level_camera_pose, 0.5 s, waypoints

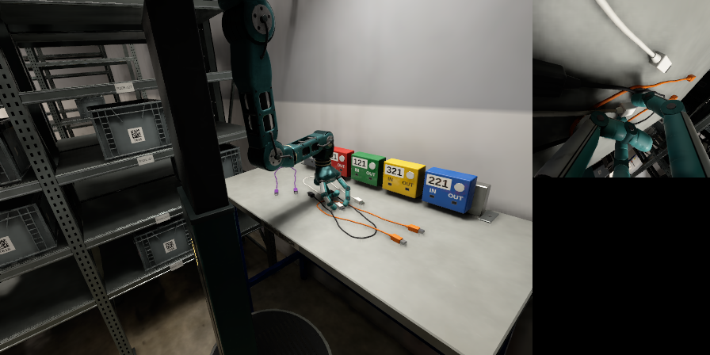R 209 472 835, 21 76 -61, 26 -64 -72, 37, tips 0 30 107, 22 13 152, -22 13 152. Base. Camera 479, -4 38 93, 99 10 0
R552618459521576439526436428037t500500500i500500500m500500500 B500500500

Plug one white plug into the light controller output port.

R552618458522577440526436428037
